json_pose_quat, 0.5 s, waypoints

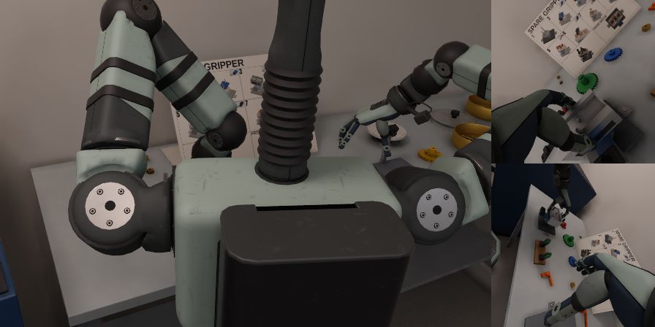R 431 -281 1018, 0 0 -100, 43 90 0, 81, tips 13 -10 103, 18 89 104, 3 90 105, -11 90 102. L 388 69 918, 4 -9 -99, -95 -32 0, 60, tips 13 -3 105, 20 -75 106, 5 -75 106, -9 -36 46. Base. Camera -471 136 1520, 85 -15 -51, -14 -99 6
{"right": {"position": [0.431, -0.281, 1.018], "rotation": [0.001, 0.219, 0.976, -0.002], "gripper": 0.081, "thumb": [0.013, -0.010, 0.103], "index": [0.018, 0.089, 0.104], "middle": [0.003, 0.090, 0.105], "ring": [-0.011, 0.090, 0.102]}, "left": {"position": [0.388, 0.069, 0.918], "rotation": [0.028, 0.811, -0.583, 0.043], "gripper": 0.060, "thumb": [0.013, -0.003, 0.105], "index": [0.020, -0.075, 0.106], "middle": [0.005, -0.075, 0.106], "ring": [-0.009, -0.036, 0.046]}, "base": [0.000, 0.000, 0.000]}

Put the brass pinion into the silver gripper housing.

{"right": {"rotation": [0.001, 0.219, 0.976, -0.001]}, "left": {"gripper": 0.069, "thumb": [0.013, 0.001, 0.105], "index": [0.020, -0.080, 0.105], "middle": [0.005, -0.081, 0.106], "ring": [-0.008, -0.034, 0.054]}}
